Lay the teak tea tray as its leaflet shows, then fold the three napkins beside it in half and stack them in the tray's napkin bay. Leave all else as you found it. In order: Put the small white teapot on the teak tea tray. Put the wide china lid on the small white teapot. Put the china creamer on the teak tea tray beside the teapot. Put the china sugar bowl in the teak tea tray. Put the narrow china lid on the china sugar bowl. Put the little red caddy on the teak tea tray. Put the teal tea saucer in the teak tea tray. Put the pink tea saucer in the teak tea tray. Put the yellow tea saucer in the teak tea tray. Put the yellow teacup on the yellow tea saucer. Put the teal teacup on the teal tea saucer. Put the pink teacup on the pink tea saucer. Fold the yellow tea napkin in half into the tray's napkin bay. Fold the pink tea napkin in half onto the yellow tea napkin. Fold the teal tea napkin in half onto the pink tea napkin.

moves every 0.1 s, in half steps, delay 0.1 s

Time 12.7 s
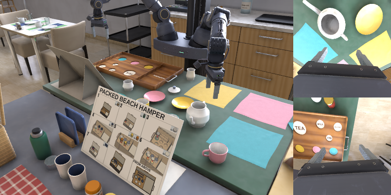C531 R413627678500600499412500548110e471533716 L576646498500600500489500599095e595574573

B537492500
B545490500
L497500500 B543490500
B534493500
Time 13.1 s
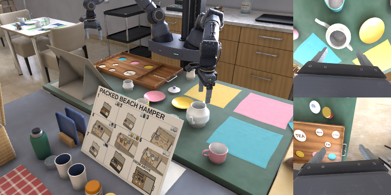C531 R397628665500600500412500548110e458533705 L560647486500600501489499599095e581575562

B518496500
hold
hold
hold
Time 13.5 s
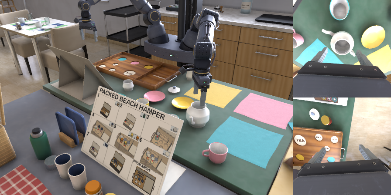C531 R396627665500600499412500548110e455533703 L559645485500600500489500599095e579573559

hold
hold
hold
hold
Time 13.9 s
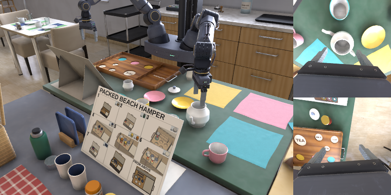C531 R395627664500600500412500548110e454533703 L559646484500600500489500599095e578574559

hold
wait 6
L501502502500500500503
L501508502500500500497
L503516503
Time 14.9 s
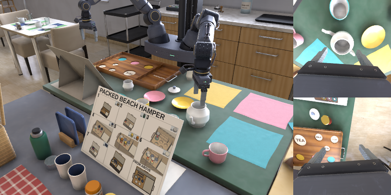C531 R395627664500600500412500548110e454533703 L559647484500600501489499599097e578575559

L501520504500500500491
L501526504
L501530502498500501490
L501528502
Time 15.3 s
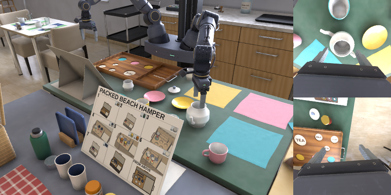C531 R395628664500600500412500548110e454533703 L559652485500600500489500599087e578576559

L501524502
L501518502
L501512502
hold
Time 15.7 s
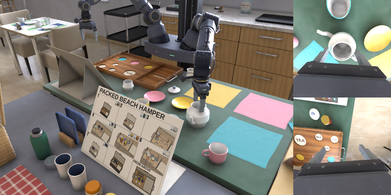C531 R395627664500600500412500548110e454533703 L559656484499600500489500599087e578578558

L501500504500500500503
hold
hold
L501498502
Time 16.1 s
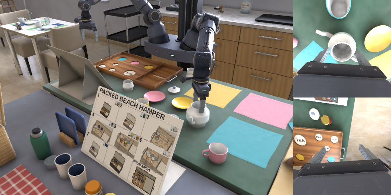C531 R395627664500600500412500548110e454533703 L559657485500600500489500599089e578578558

L501498502499500498496
hold
L501498502500500500500
L501498502500500500506
